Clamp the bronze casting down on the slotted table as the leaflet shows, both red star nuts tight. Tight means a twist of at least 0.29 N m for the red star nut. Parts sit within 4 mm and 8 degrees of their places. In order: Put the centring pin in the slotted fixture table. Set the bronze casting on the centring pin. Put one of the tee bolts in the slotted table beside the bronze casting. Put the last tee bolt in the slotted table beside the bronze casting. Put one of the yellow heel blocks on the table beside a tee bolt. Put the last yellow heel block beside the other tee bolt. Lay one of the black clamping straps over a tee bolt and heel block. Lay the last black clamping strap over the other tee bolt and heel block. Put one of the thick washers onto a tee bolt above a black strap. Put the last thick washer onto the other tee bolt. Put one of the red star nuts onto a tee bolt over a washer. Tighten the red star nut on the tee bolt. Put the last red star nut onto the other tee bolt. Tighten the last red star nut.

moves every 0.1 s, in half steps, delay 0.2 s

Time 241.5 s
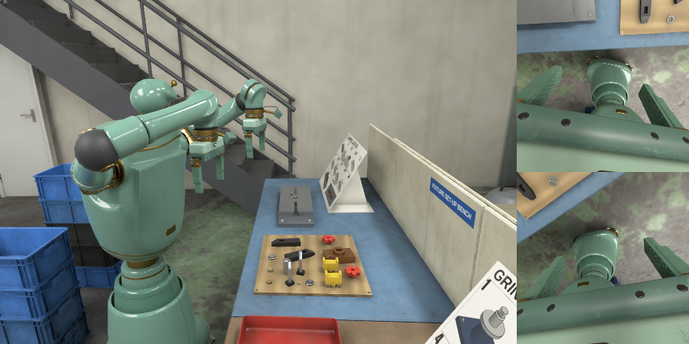C516 R463575480500600500463500407110e411536432 L496572556500600500463500407110e485530626

hold
R497494501 L497494501
R497484501e494480504 L497484501e488476501
R497470501e488462508 L497470501e481456503
R495458502e487452510 L495458502499500497500e479446502
R495450502499500497500e486446511 L495450502e478442499
R499446502e487442514 L497444501e479442497
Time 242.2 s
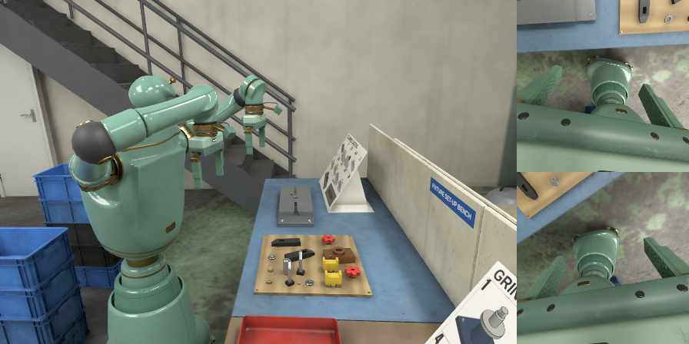C516 R463571481500600500463500407110e410532433 L495567556500600500463500407110e483525626

R500450500500500500500e490448513 L500450500e482448496
R500460500e491456509 L500460500e486456498
R500464500e492460507 L500466500e490460498
R500458500e491454509 L500458500e487456499
R497458501e491454509 L499458502e488456497
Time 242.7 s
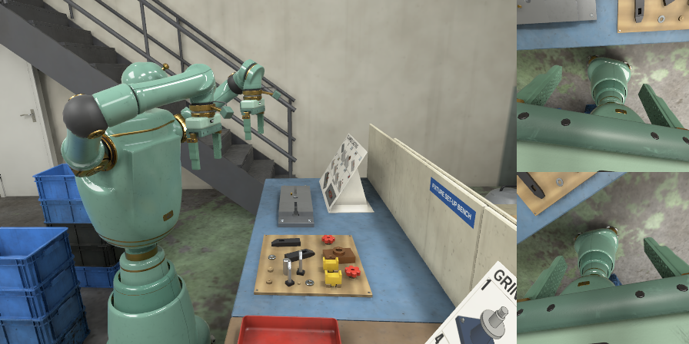C516 R462558481500600500463500407110e407518436 L495555556501600500463500407110e478511626

R497460501e492456507 L497460501e490458498
R500460500e492456507 L500460500e490456498
R501458498e493454510 L500456500e488454497
R500460500e494456508 L500460500e491458496
R499462502e494456508 L500462500e493458497
